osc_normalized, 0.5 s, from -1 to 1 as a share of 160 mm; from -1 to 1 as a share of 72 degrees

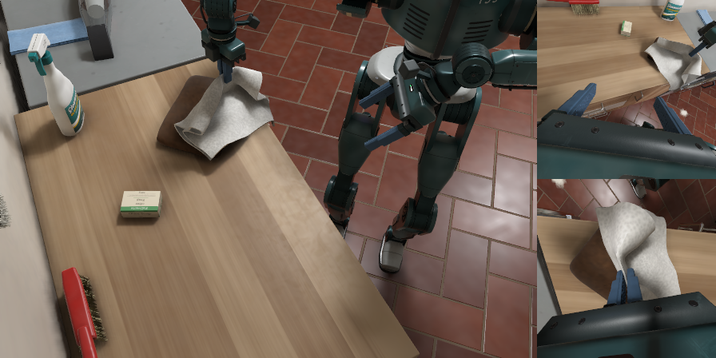R 243 -484 121, 0 1 -100, 45 89 1, 5. L 423 -100 266, 21 -67 -71, -95 -30 0, 101. Camera 1099 -91 940, -57 -18 -80, -32 95 2

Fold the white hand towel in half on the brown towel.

[-0.069, -0.138, -0.018, 0.102, -0.054, 0.001, 0.94, 0.000, 0.000, 0.000, 0.000, 0.000, 0.000, -0.83]
